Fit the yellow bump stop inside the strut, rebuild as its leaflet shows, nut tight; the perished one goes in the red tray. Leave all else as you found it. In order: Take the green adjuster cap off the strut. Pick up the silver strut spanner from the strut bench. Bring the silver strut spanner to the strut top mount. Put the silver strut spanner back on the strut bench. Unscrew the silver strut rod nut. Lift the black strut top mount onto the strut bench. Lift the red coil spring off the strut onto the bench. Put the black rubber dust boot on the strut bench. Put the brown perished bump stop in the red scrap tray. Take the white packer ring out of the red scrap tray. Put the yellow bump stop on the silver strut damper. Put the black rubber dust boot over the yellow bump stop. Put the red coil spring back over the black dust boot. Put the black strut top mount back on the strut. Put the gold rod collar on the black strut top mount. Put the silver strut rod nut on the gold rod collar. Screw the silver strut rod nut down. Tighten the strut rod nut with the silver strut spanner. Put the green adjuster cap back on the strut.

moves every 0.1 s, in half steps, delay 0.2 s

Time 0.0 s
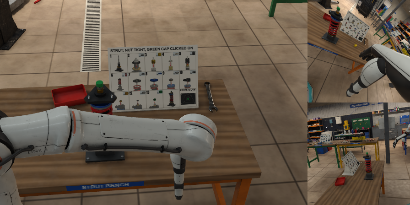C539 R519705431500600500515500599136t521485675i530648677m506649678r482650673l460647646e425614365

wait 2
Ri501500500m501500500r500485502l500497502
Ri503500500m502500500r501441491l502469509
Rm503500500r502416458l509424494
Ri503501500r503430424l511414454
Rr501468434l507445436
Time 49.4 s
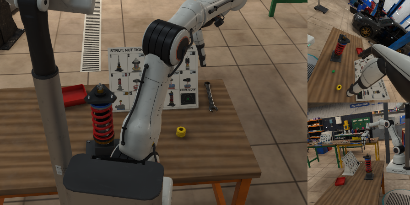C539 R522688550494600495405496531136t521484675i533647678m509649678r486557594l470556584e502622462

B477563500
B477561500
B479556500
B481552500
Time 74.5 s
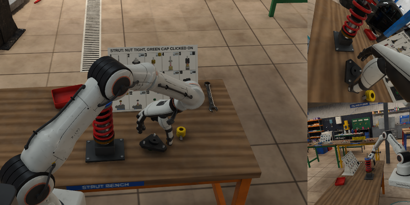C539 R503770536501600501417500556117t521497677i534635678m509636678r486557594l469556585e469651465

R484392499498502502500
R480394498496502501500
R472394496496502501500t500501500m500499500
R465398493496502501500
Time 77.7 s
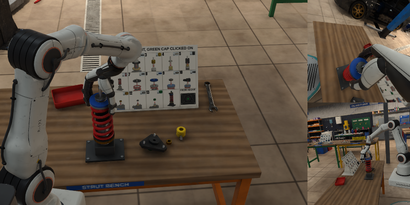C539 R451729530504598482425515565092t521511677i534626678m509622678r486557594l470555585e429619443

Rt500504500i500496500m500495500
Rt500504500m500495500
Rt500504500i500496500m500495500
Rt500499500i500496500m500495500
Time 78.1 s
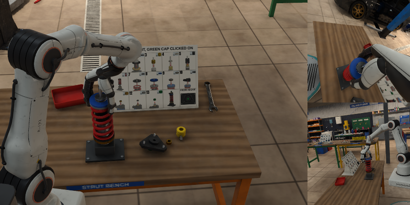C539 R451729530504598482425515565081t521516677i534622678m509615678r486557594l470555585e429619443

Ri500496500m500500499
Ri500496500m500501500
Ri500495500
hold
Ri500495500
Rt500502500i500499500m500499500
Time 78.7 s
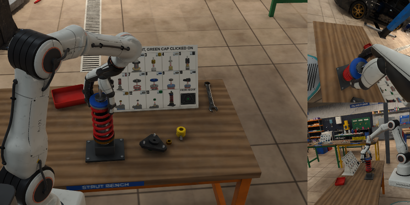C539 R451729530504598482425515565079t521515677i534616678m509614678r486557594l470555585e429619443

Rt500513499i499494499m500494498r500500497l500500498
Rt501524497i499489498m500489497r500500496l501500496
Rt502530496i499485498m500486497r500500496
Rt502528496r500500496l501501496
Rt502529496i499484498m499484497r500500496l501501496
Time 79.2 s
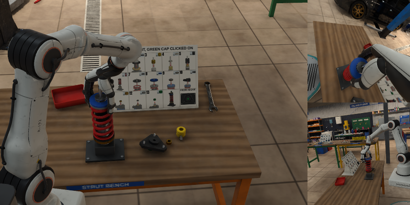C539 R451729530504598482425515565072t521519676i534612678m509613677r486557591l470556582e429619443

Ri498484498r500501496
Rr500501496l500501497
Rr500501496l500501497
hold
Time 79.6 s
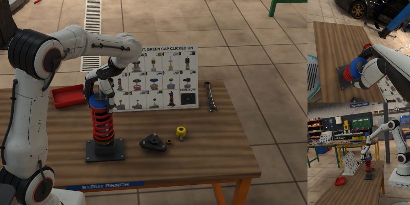C539 R451730530504598482425515565070t522519676i534611678m509612677r486558586l470557578e429619443

R500494500m500485497r500501496l500501497
hold
hold
R500476500r499502498l500501499
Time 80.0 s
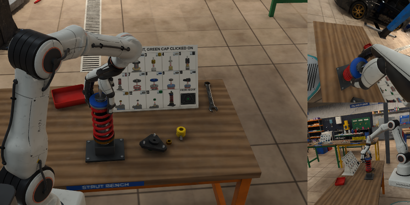C539 R451730530504598482425515565071t522519676i534611678m509612678r486558582l469558574e429619443

R500454500
R500422500
R498390500
R498376502
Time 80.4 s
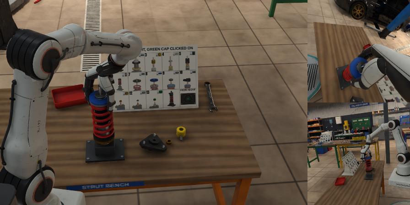C539 R451725530504598482425515565071t522520676i534612678m509612678r486560580l469559572e428619442

R498376502
R499378504
R500374502
R500376500
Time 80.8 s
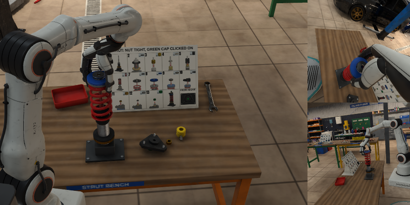C539 R451704530504598483425515565071t522520676i534612678m509612678r486560579l469559572e425617436

R500378498
R500380498
R495386497
R475394493
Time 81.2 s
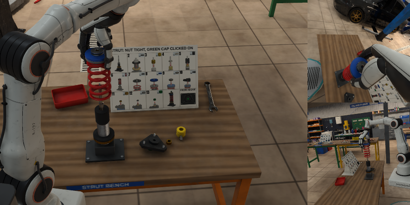C539 R451677531504598483425515565071t522520676i534612678m508612678r486560579l469559572e424617435

R450412485t500528496r500501500
R421452477
R402494471
R400526471
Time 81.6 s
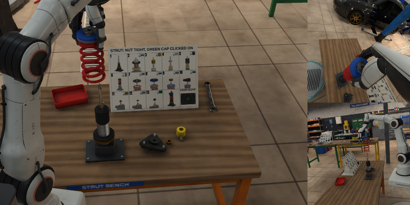C539 R444659529505598483425515565070t521520676i534611678m508612678r486560580l469559572e423616435

R406542470
R420558473
R429570477t503529495i499485498
R441580482
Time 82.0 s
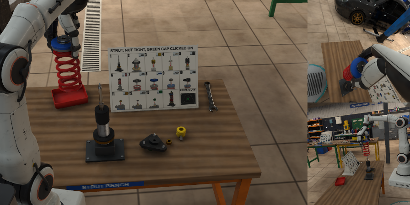C539 R426665524505598482425516565070t520520676i534611678m508613678r486561580l469559572e416614422

R450588484
R462592486
R471594490
R475594491
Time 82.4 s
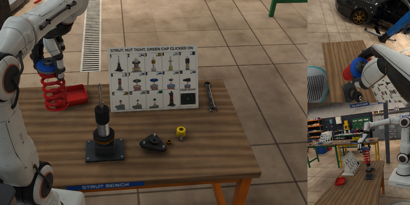C539 R411687519505598481425516564070t521520676i535612678m509613678r486561580l469559572e413614414

R477598491
R481600492
R487600495
R490598498
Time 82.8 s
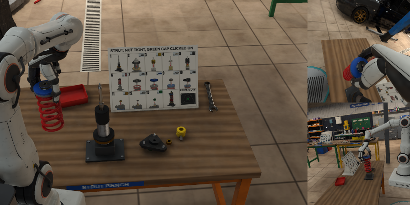C539 R405710518505598481425516564070t521521676i535612678m509613678r486561580l469559572e413614414

R492600498
R495602497
R496596497
R500584498
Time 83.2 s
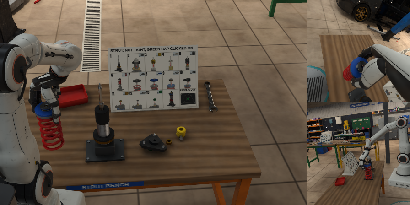C539 R403731517505598481425516564070t521521676i535611678m509613678r486561580l469559572e415614422

R504566501
R505546503
R504536501t501521497i498489498m500488497
R502514500t500507499i499496499m500496499
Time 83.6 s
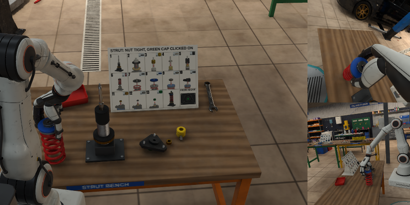C539 R402752517504598481425516564070t521521676i535611678m509613678r486561580l469559572e416616434

R502502498t500499500i500501500m500501500
Rt500498500i500503500m500503500
Rt500498500i500503500m500503500
Rt500498500i500503500m500503500
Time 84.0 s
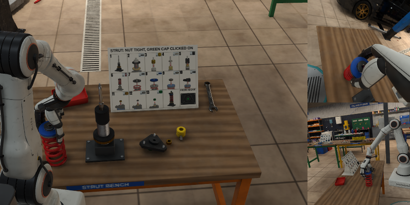C539 R403756517504598482425515565071t522520676i535612678m509613678r486561580l469559572e417617438

Rt500494500i500506500m500505500r500499502l500499502
Rt500489500i500510500m500510500r500498506l500500504
Rt500486500i499514500m500514500r500498505l501497507
Rt500488500i499513500m500513500r500498509l501499504
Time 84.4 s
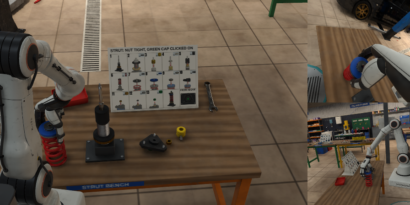C539 R403756517504598482425515565081t521515676i535617678m509618678r486560581l469559574e417617437

Rl501498506
Ri500503500m500503500r500499507l501499505
Rr500500503l501498504
Rr500500502l500500502
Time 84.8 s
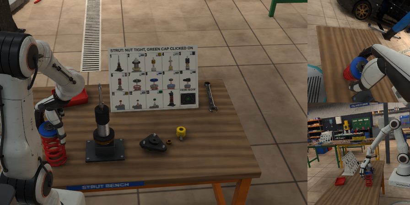C539 R403756517504598482425515565109t521501676i534632678m509632678r486557591l469557581e417617437

Rl500500501
Rr500500502
hold
Rl501500501
hold
R500496498
R500482498
R500464498
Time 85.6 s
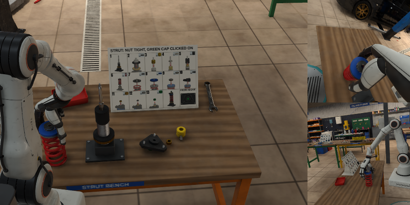C539 R403756517504598482425515565110t521501676i534632678m509632678r486557594l470556585e417617437

R502438498r500500499
R505418497
R508406500
R516406503497502504500t500505500i500496500m500498499
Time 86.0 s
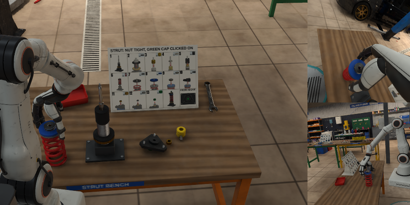C539 R403746517504598483425515565110t521501676i534632678m509632678r486557594l470556585e416615431

R532404511494504507500t500510500i500491500m500492499
R552410517492506511500t500514500i500487500m500488500
R573428521491506514500t500513500i500487500m500488500
R587446524488508518500t500511500i500489500m500488500
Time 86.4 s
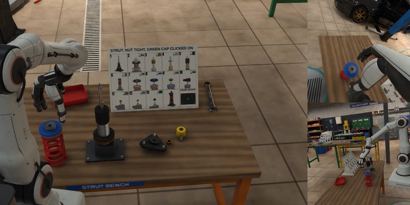C539 R408725518501598482426512566097t522508676i534626678m509627677r486557594l470556585e415614421

R596454528488508520500t500504500i500495500m500495500
R598458529488508518500t500503500i500497500m500495500
R601466527488510518500t500501500m500499500l500500499
R601478527490510520500t500507500i500495500m500496500r500500497l500500497
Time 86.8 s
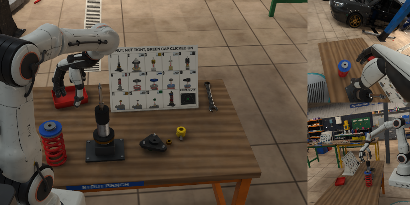C539 R426713524486596477429507570073t522519676i534614678m509615678r486557594l470556585e419615430

R595508526490508518500t500501500i500499500m500499500r499500500l500499500
R585540522490508516500t500507500i500496500m500496500r500500498l500500499
R556572514492506511500t500497500i500502500m500500501r500500502l500500502
R532590505495504505500
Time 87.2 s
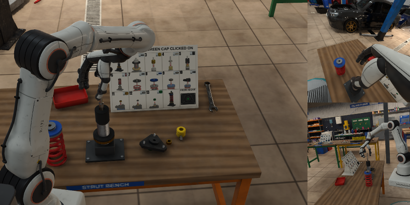C539 R445711529470591472433501574067t522523676i534611678m509612678r486557593l470555584e432620444

R510590500500502502500m500502500
R502580498
R500558498
R501540496
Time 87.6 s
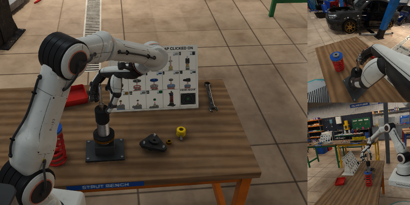C539 R451729531465589470435500576070t522521676i534612678m509612678r486557594l469555585e442627454

R501520496
hold
hold
Rt500503500i500497500m500497500
